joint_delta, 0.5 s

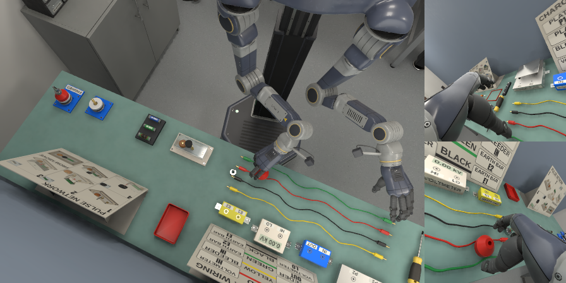R joints -56 21 11 82 -46 -97 79, 440 -7 49, 6 -6 -100, 74 -66 8, 77, tips 15 1 125, 24 93 126, 7 93 125, -10 40 66, -21 39 60. L joints -42 15 76 115 5 -54 -20, 506 382 192, 46 19 -87, -80 -33 -50, 96, tips 15 12 123, 21 -106 124, 4 -106 125, -13 -107 122, -28 -104 102. Torso joints 630. Base. Camera 768 -118 1181, -33 -9 -94, -23 97 -2

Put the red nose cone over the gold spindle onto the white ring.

R515488516468544545510501t500500500i500500500m500500500r500500499l500500500 Lt500500500m500500500 B500500500
